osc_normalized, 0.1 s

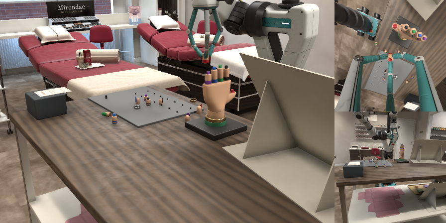R 383 -60 1079, -1 1 -100, 99 -14 -1, 14, tips 0 -14 198, 12 6 198, -10 6 198. Base. Camera 1196 757 1285, -59 -74 -33, -78 63 -2

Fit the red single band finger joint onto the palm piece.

[-0.022, 0.097, 0.023, 0.003, -0.003, 0.022, 1.00, 0.000, 0.000, 0.000, 0.000, 0.000, 0.000, 0.000, 0.000, 0.000, 0.000, 0.000, 0.000]
